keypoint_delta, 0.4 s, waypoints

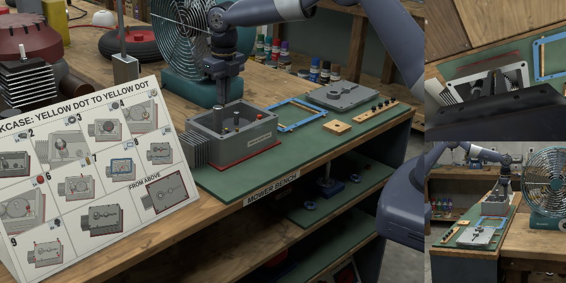R 29 531 1228, 0 100 0, 75 0 66, 7. Base. Camera 653, 0 48 88, 100 0 0

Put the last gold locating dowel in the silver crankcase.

R501504499505501505495501497 B500500500
